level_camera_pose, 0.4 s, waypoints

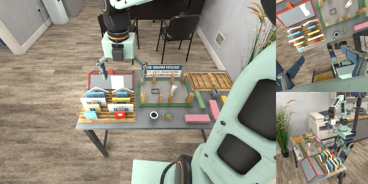R -57 385 377, 0 100 0, 100 0 -7, 138. Base. Camera 729, 0 78 63, 100 0 0
R486596344500600500600500493138 B500500500

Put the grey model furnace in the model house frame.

B524472536
